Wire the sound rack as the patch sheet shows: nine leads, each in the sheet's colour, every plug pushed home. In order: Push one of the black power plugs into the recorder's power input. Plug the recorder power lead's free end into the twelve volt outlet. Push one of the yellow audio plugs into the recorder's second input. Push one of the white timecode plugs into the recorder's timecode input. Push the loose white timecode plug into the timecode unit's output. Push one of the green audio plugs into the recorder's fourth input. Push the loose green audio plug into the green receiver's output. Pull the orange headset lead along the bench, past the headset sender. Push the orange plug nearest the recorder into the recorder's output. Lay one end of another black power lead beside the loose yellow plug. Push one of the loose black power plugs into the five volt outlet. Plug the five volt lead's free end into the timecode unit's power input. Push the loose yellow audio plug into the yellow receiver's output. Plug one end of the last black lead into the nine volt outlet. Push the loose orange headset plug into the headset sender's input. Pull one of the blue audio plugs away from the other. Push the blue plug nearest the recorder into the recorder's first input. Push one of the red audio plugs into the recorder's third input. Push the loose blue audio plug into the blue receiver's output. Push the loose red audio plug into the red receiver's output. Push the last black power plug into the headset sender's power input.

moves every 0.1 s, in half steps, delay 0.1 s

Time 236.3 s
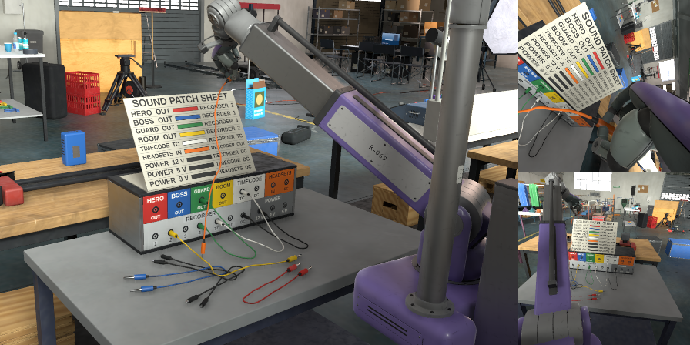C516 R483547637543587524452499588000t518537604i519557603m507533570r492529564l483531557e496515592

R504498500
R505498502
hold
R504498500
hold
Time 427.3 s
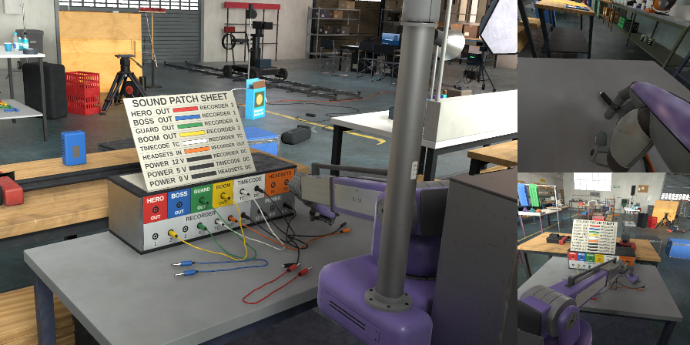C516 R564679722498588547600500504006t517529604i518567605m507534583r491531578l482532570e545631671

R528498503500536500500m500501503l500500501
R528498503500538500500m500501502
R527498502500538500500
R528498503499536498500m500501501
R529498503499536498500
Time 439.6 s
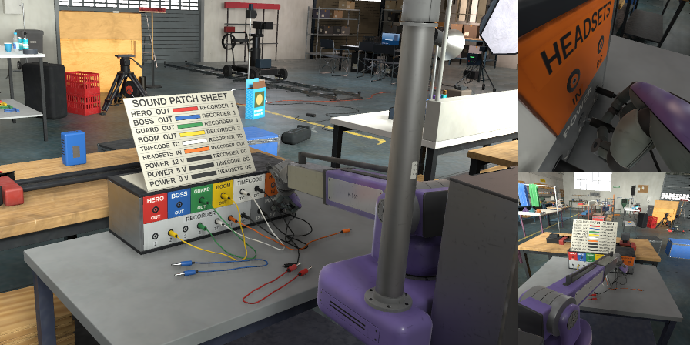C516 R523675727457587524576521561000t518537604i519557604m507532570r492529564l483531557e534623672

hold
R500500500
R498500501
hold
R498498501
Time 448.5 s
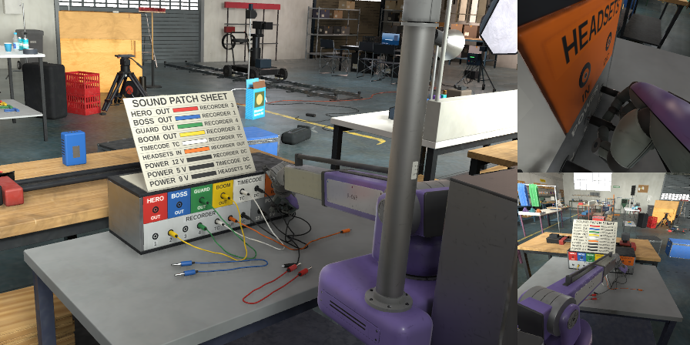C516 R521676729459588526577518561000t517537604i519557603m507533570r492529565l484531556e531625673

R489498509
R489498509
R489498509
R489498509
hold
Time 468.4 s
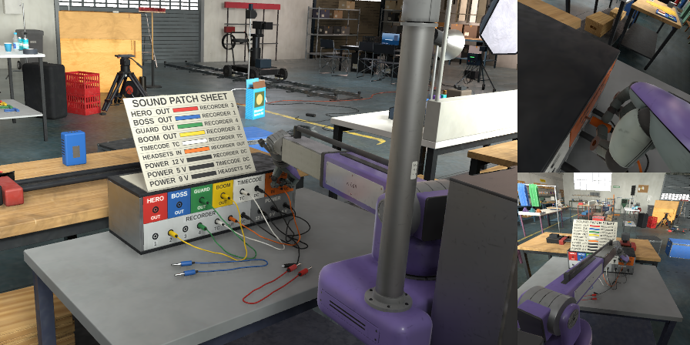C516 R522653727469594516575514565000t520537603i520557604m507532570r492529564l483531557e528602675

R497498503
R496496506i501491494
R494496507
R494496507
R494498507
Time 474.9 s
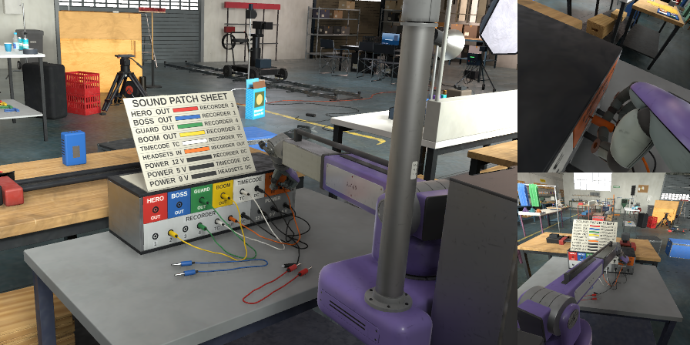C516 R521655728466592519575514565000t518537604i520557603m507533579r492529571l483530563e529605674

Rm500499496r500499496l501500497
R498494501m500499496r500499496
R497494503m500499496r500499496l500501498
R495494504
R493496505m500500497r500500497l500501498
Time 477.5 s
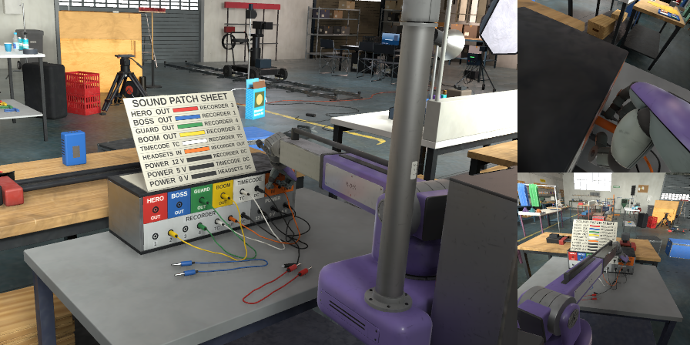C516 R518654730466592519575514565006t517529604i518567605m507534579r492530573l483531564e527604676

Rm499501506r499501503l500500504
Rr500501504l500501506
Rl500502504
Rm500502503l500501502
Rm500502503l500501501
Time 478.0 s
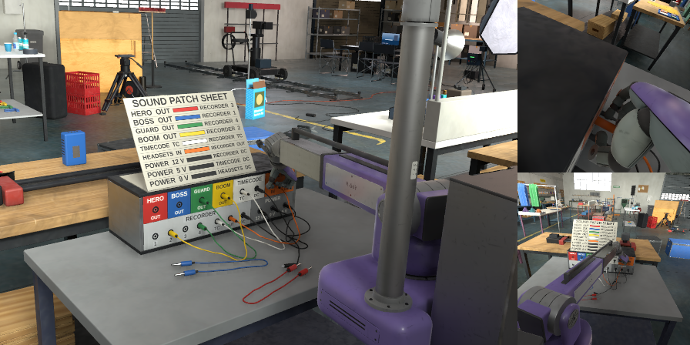C516 R519654730466592519575514565006t517530604i518566605m506535584r492531578l482532570e527604676

R505492496m500502504
R509484492m500502503
R514474481m500501501
R516466471
R516466461503496501500m500499499
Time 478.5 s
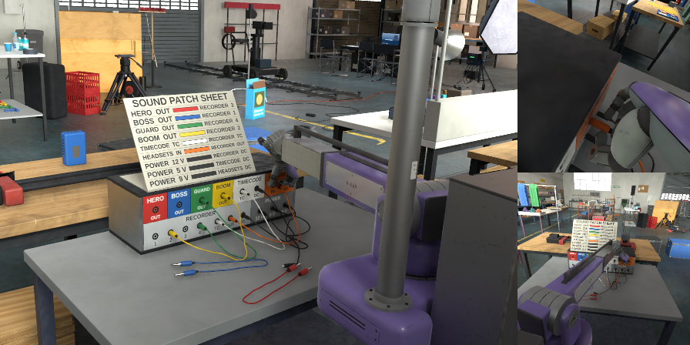C516 R521650727466592519575514565007t517530604i518566605m506537587r492531579l482532570e529600673

R518470451504490500500
R521474437508486499500
R522478423509482501500
R512480417509476501500
R499486420509472501500
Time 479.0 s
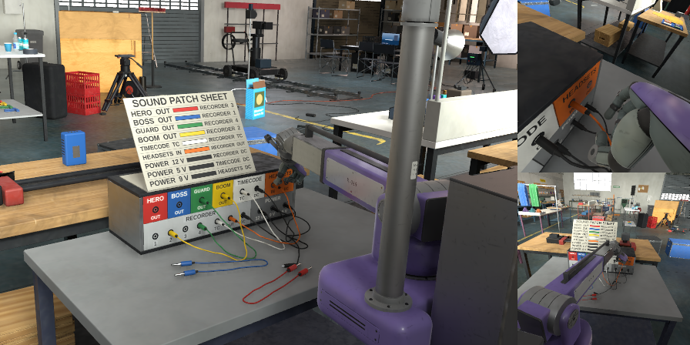C516 R525644711464591520565509575006t517530604i518566605m506536587r492531579l482532570e537597654

R480492428507470501500
R468500440503468503500
R459506446503464501500
R454508448503464501500
R453508446503464501500
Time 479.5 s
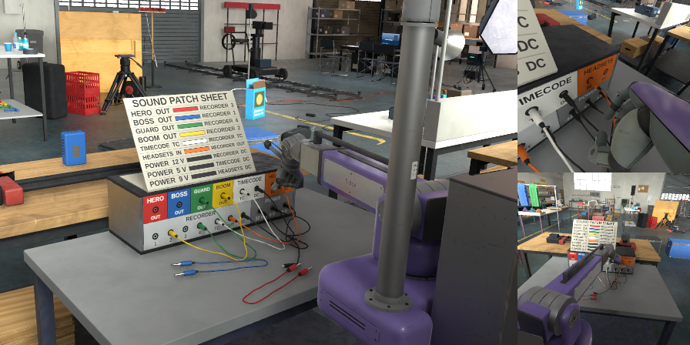C516 R516644695459590513541506591006t517530604i518566605m506536587r492531579l482532570e539599639

R456506447503464501500
R457506449503464501500
R455508450502462504500
R452508449502462504500
R453508451503464501500
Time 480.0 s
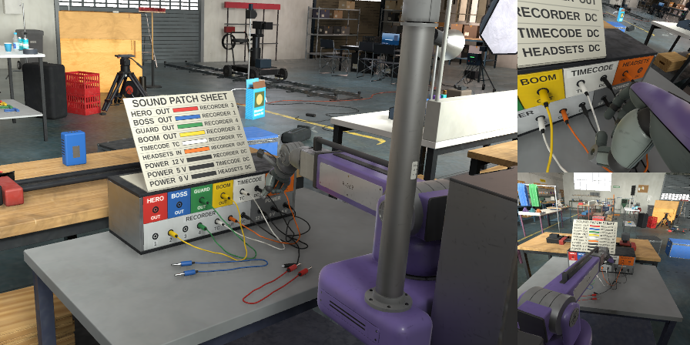C516 R504646681455589501510503599006t517530604i518566605m506536587r492531579l482532570e539601630

R452508453503464501500
R452506453501464502500
R454506452501464502500
R458506453501468502500
R463504459501472502500
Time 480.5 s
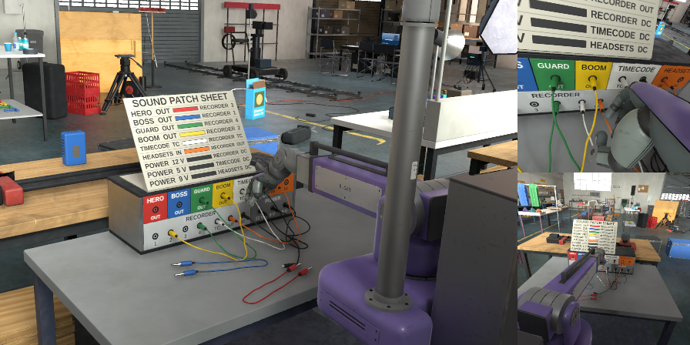C516 R492649669457590490480501598006t517530604i518566605m506536587r492531579l482532570e535603626

R468504466501476502500
R476504475501482502500
R483502481501488502500
R491500489
hold
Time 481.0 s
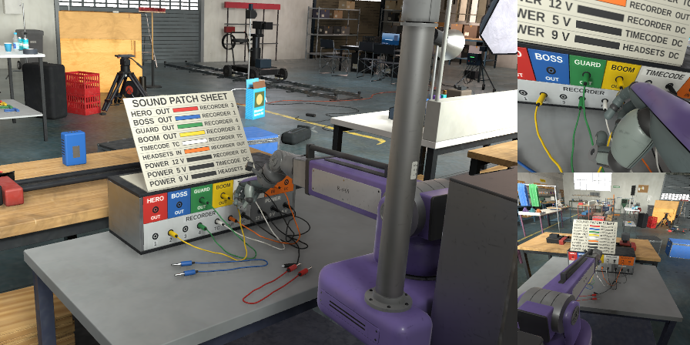C516 R486650663458589485467500594006t517530604i518566605m506536587r492531579l482532570e533605624

hold
hold
B499503500
B497512500
B495525500
B492538500
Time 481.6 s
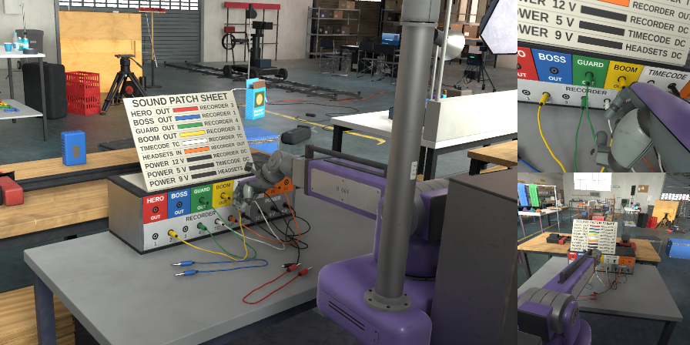C516 R484650661457589485467500594006t517530604i518566605m506536587r492531579l482532570e529605620

B490548500
B488554500
B488557500
B489555500
B490548500
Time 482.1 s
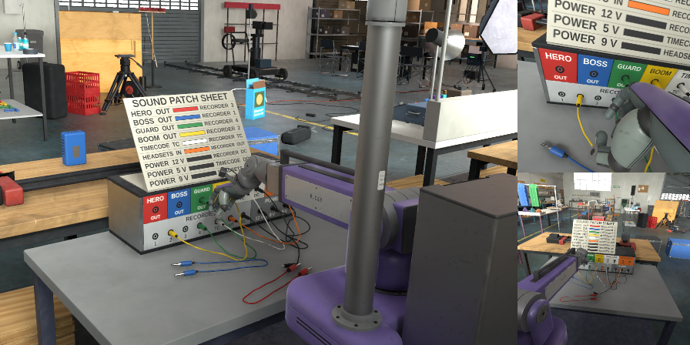C516 R463650641457589485467500594006t517530604i518566605m506536587r492531579l482532570e508605601

B492537500
B494525500
hold
hold
hold
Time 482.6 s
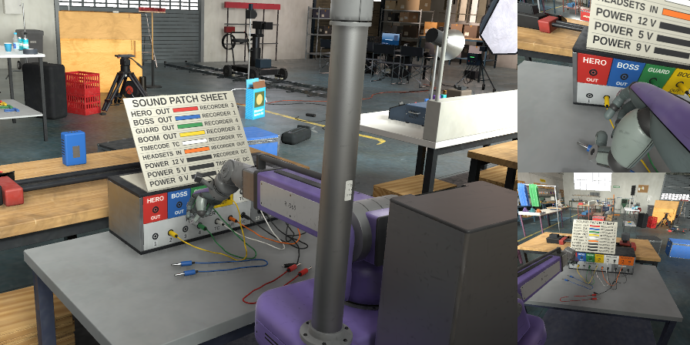C516 R453650631457589485467500594006t517530604i518566605m506536587r492531579l482532570e500605593

hold
hold
hold
hold
R502506499
R501516502
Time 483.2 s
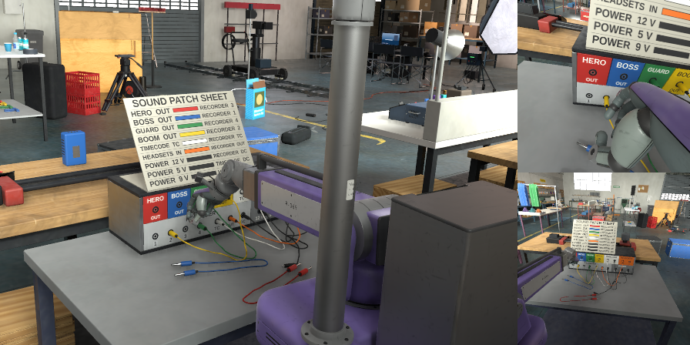C516 R453650632457589485467500594006t517530604i518566605m506536587r492531579l482532570e500605593

R500532504
R500544504
R499560507
R499572509
R500582511
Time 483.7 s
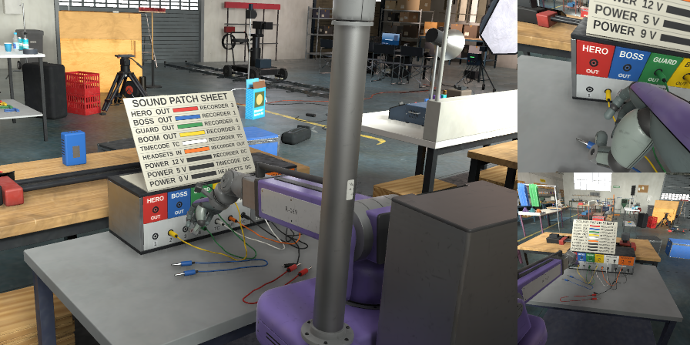C516 R453661633457589485467500594006t517530604i518566605m506536587r492531579l482532570e499616595

R499582509
R499572507
R498560505
R500542504
R499530503
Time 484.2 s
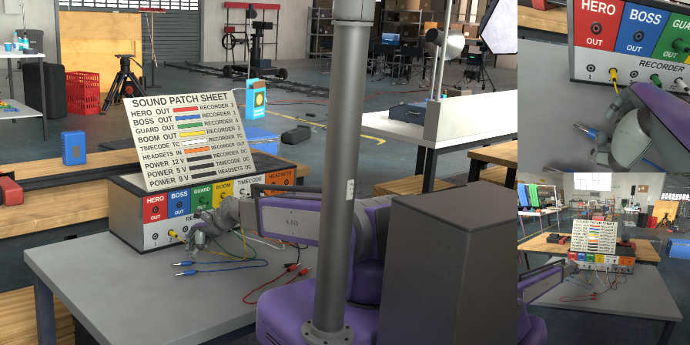C516 R452679635457589485467500594006t517530604i518566605m506536587r492531579l482532570e498630597

R500516500
hold
hold
hold
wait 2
R502502499
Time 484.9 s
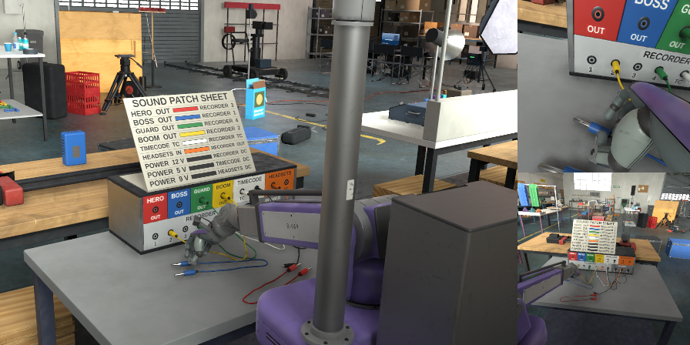C516 R451682635457589485467500594006t517530604i518566605m506536587r492531579l482532570e498632597

R501506502
R501510502
R503510501
R502510499
R502510499
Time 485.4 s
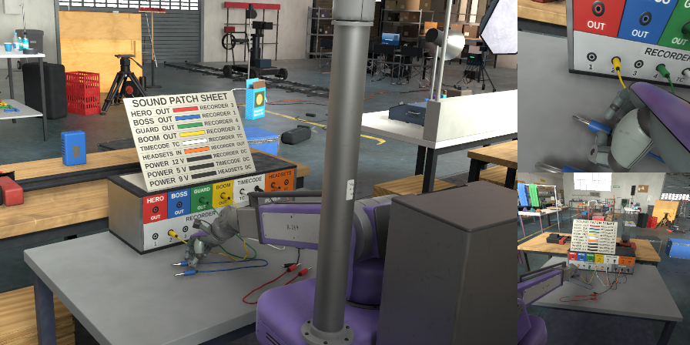C516 R451685635457589485467500594006t517530604i518566605m506536587r492531579l482532570e498634598

R502510499
R504510498
R504510498
R502508499
R502498499t500499500
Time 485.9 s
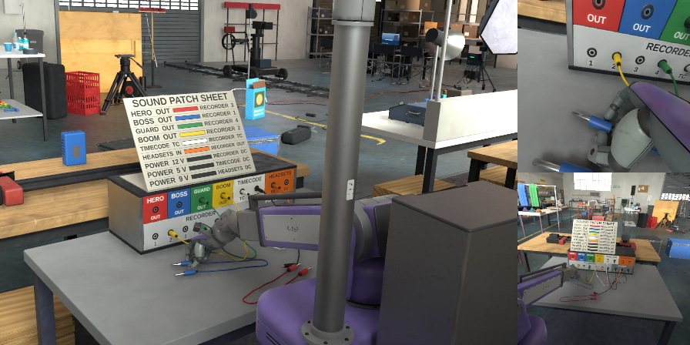C516 R452687635457589485467500594006t518530604i518566604m506536587r492531579l482532570e498636598

Ri499501501
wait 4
Rt500503500i500498500
Rt500505500i500496500
Ri501496500
Rt500503500i501495499
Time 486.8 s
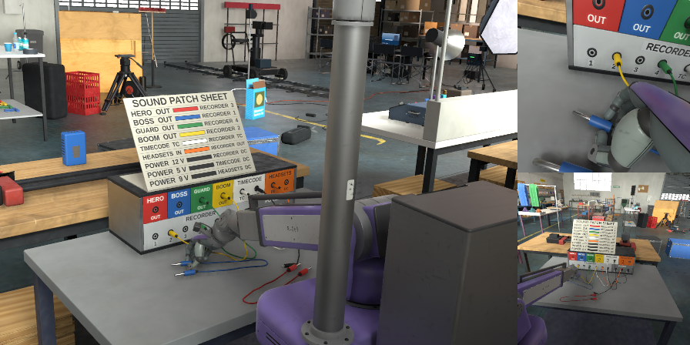C516 R452687635457589485467500594002t517532604i518563605m506536587r492531579l482532570e498636597

Rt500502500i501495499
Rt500499500i500499500
Rt500500499i500498499m500500499r500499498
Rt500502498i500497498m500498496r500499496l501499496
R502500499
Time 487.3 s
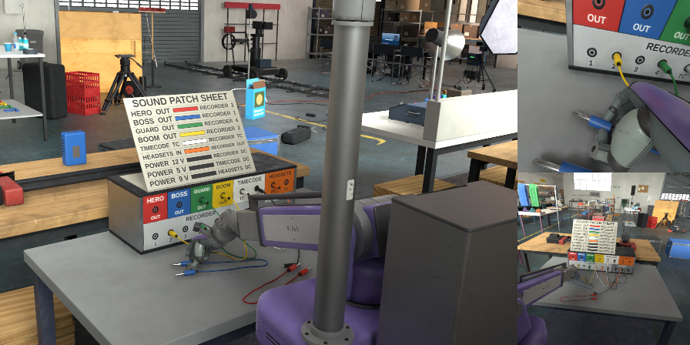C516 R452687635457589485467500594000t517533604i519560604m506536586r492531578l482532570e498636598

Rm500498496r500499496l501499496
R502500499t500501500m500498496r500499496l501499496
R500502500m500499496r500499496l501500497
Rr500499496
Rr500500497
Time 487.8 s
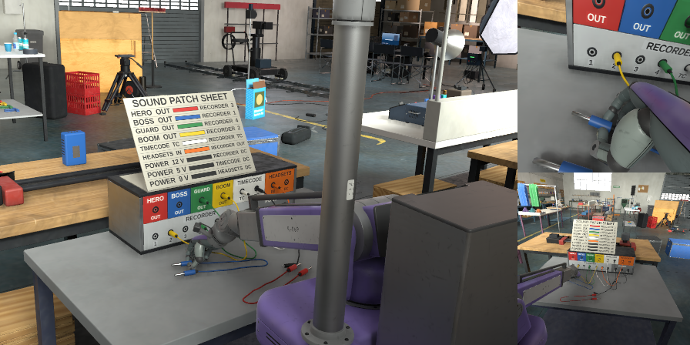C516 R452687635457589485467500594000t518534603i519560604m507533579r492529571l483531563e498636598

hold
R502500499t500501500i501497499m500500498r500500498
Ri501496499r500500497
Rt500502499m500500497l500500499
Rm500500497r500500496l500500498
Rm500500497
Rm500499497r500500496l501500499
Rt500503498i501495497
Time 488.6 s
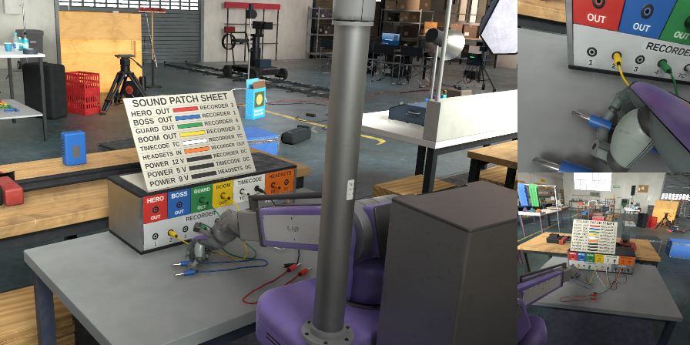C516 R452687635457589485467500594000t518535603i519560604m507533574r492529567l483531560e498636597

Rt500507497i501491495m500500499
Rt501511494i502487492l501500500
Rm500500498r499500497l501500499
Rt501512493i502487492
Rt501512493m500500498l500500499
Rm500500498r500500497
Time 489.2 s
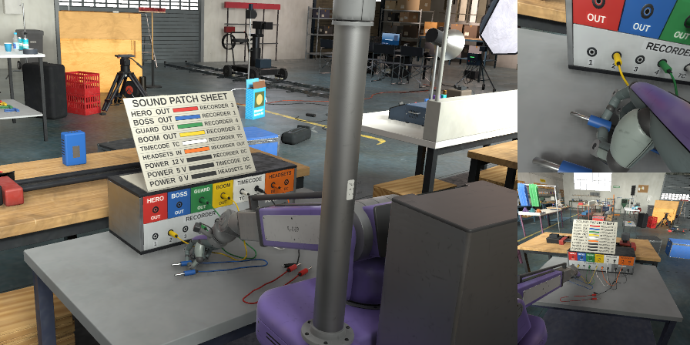C516 R452687635457589485467500594000t518535604i521559604m507533572r492529565l483531558e498636597

hold
R500502500
hold
R500494500
R499488498
R494480496501502502500t501511493i500489494l501500500
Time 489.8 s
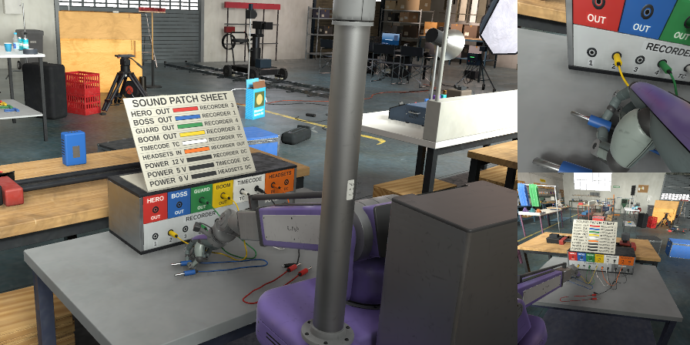C516 R452686635457589485467500594000t518536604i521559604m507533570r492529564l483531557e498635597

R489476494t501507495i499493496
R487478495500508500500t501505497i500494498
R489484494500514500500
R491490495498522501500
R491490493498528501500i501493496
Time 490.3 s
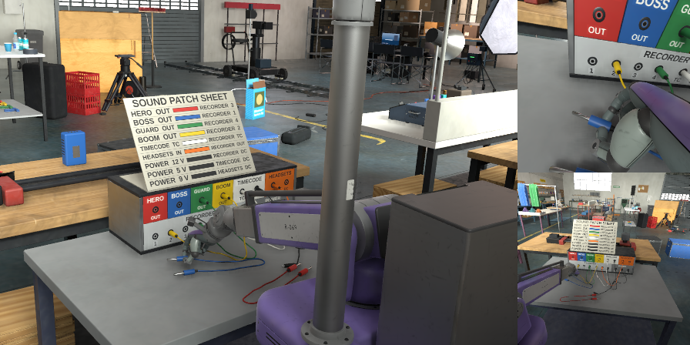C516 R449682634456589489476500597000t518535604i519560605m507533570r492529564l483531557e494632594

R490490491498532501500
R488488492498534501500t500506496i501492496
R486488493498536501500t500507495i501491495
R482488494497536499500t500509495i502490495
R482488494497534499500t501510494i502489493
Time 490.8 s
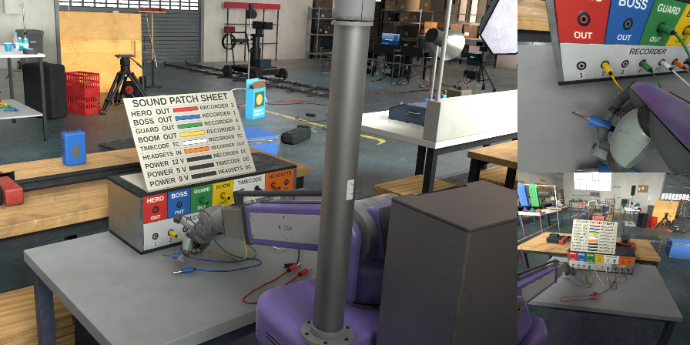C516 R445680633454589500505502600000t518535604i519559605m507533570r492529564l483531557e486629586

R482488499498534501500t501511493i503488492
R484488503498534501500t501512492i503487492
R486490504498532501500
R486494504498530501500
R490496507498530501500
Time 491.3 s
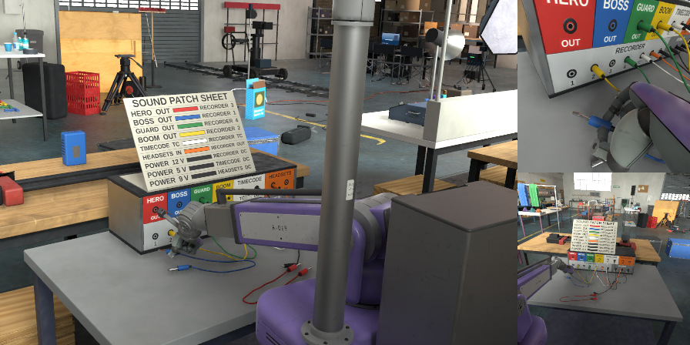C516 R441677634455589512533504594000t518536604i519559604m507533570r492529564l483531557e475627583

R491496508498528501500t501509495i502491495
R491496510498528501500t500505496i501494497
R492498512498528501500
R494498516498528501500
R494496516498528501500t500505497
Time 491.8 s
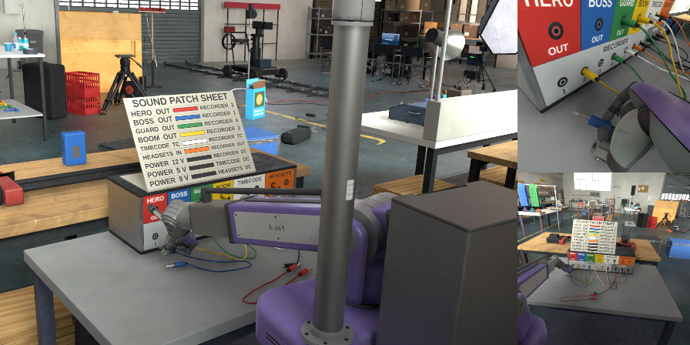C516 R438677637459589521555506583000t518536604i519560605m507533570r492529564l483531557e465627585

R491496515498528501500
R491498515498526501500
R491498515499526503500
R495498513500526500500
R497498512500522500500
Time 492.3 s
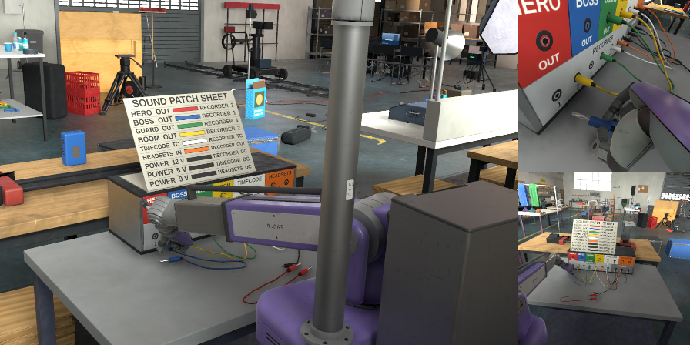C516 R436677641464589529573508568000t518535604i519560605m507533570r492529564l483531557e455627589

R495498513500516500500
R491496519
R486496523
R486498523
R489498515
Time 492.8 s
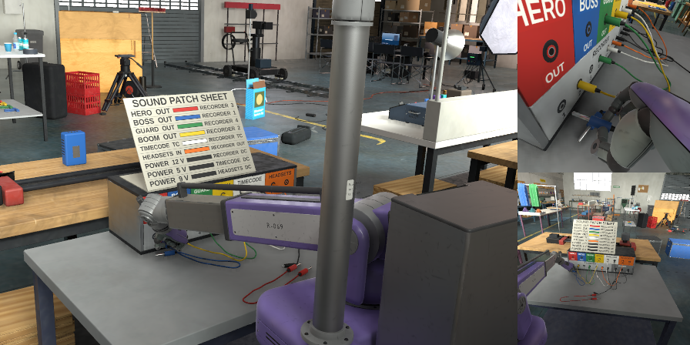C516 R433677646466589531578508562000t518535604i519560605m507533570r492529564l483531557e450627594

R497498508
hold
hold
hold
R504496490
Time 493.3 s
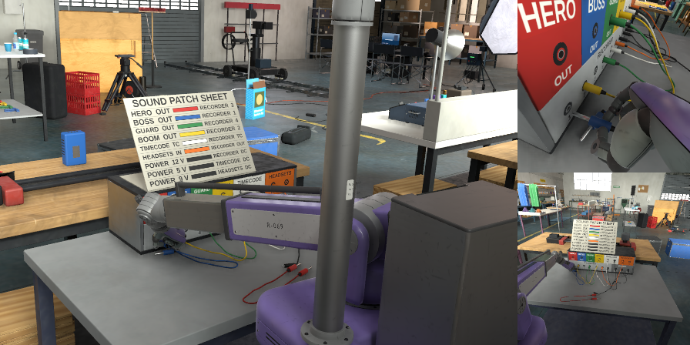C516 R432677647466589531578508563000t518535604i519560605m507533570r492529564l483531557e449627595

R507494480
R508496464
R509498450
R508500438500496500500
R506500428501492497500
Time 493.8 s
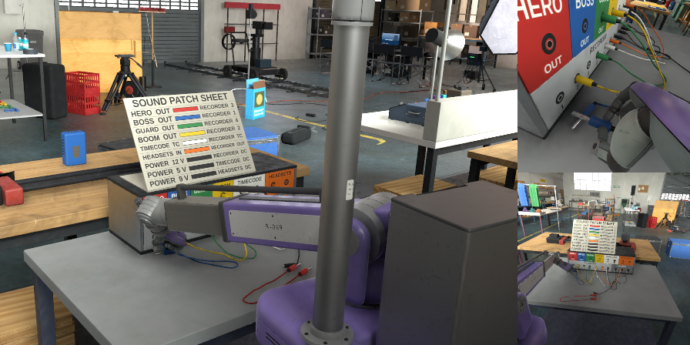C516 R434677637466589531577507563000t518535604i519560605m507533570r492529564l483531557e451627586

R502500417503488497500
R498500408502486495500
R496502404502486495500
R495504402502486495500t500506496
R493506403503486497500t500507495i502491495
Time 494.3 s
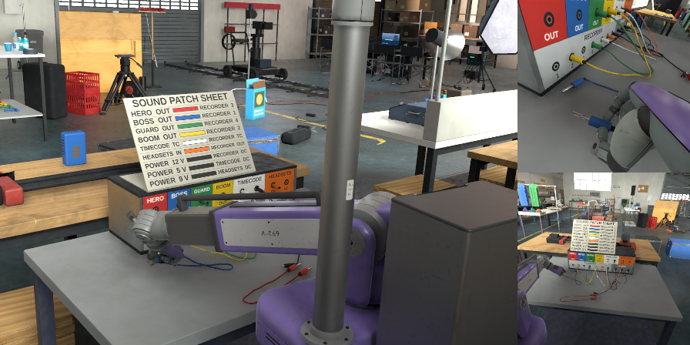C516 R433678614466589530570502572000t518536604i519560605m507533570r492529564l483531557e454628564

R493510401502486499500t500508495i502490495
R492508405500488500500t500510494i502489494
R494504409499488498500t501511493i502488493
R497502421499490498500t501512492i503487492
R499502437500492500500
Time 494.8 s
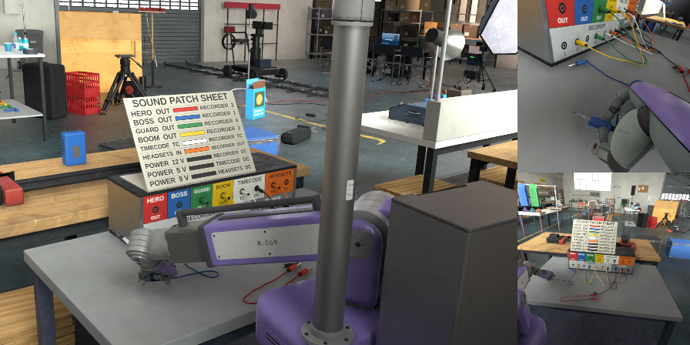C516 R431679591464589528562500579000t517536604i519559604m507533570r492529564l483531557e457629543

R501502456500494500500
R500500470t501510494i502489494
Rt501506496i502493496
R500498496t500505496i501494497
hold
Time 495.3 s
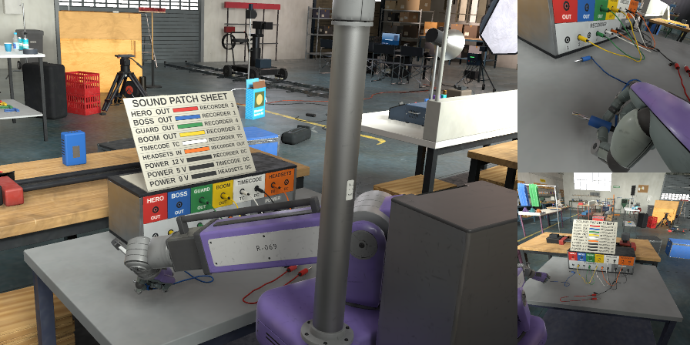C516 R431680584464589527560500580000t518536604i519560605m507533570r492529564l483531557e458629538

hold
hold
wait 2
R501498502
hold
hold
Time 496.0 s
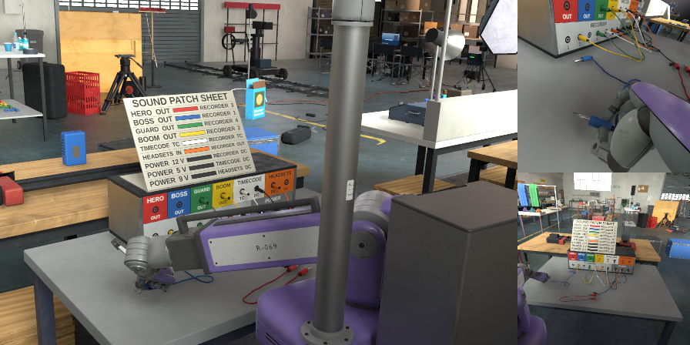C516 R430680584464589527560500580000t518536604i519560605m507533570r492529564l483531557e458629538

hold
R506500493500502500500
R511500485500506500500
R519500472500512500500
R526500463500516500500
R531500454500522500500
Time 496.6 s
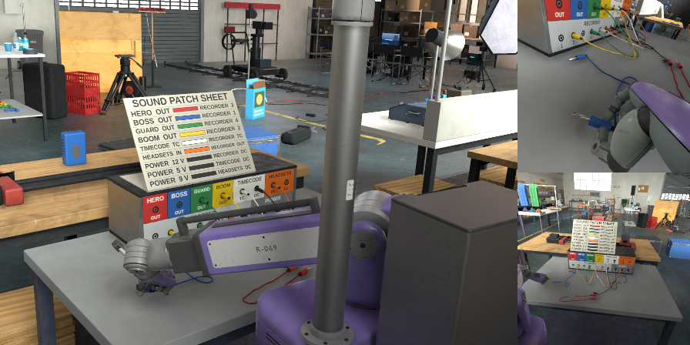C516 R434680579466589530565500576000t518536604i519560605m507533570r492529564l483531557e459630534

R533500445500526500500t501506496i502492495
R535502435498530501500t501507495i502491494
R539504427497534499500t501509495i502489494
R537506423499534498500t500510494i502489494
R537506423499532498500t501511493i503488493
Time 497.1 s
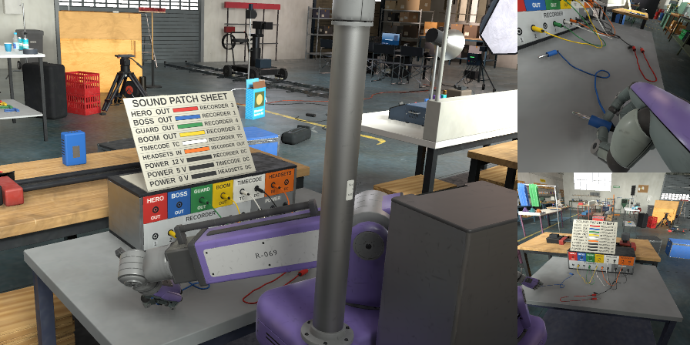C516 R443681563474589538582500557000t518536604i519559604m507533570r492529564l483531557e458630521

R532506428499530498500t501512492i503487492
R528504434497530499500
R522502440497526499500i498489493
R519498453497520499500
R514498466500514500500
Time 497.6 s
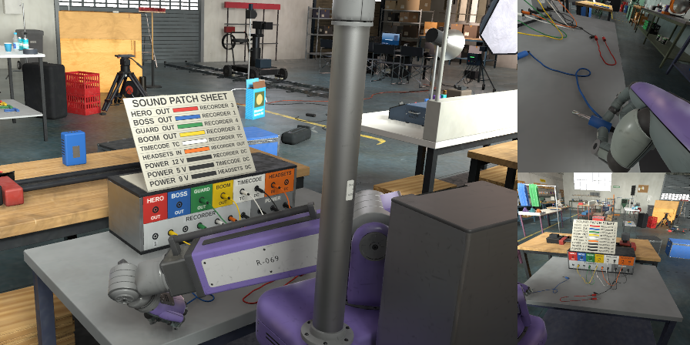C516 R449682547483589542593500537000t517536604i519559604m507533570r492529564l483531557e457631510

R510498478500510500500
hold
R503498497497502499500
hold
hold
